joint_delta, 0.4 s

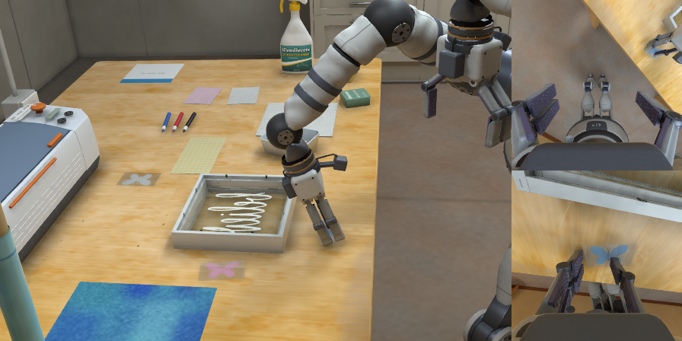R joints 149 -2 -19 90 29 -61 3, 408 -252 23, -26 23 -94, -58 -81 -4, 46. L joints 154 10 89 82 131 101 -105, 343 -1 308, 0 0 -100, 0 -100 0, 120. Torso joints 382. Camera 1111 598 773, -47 -74 -48, -82 57 -8

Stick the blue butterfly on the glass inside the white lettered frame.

R499508497506497507492499 L500498500498500501500500
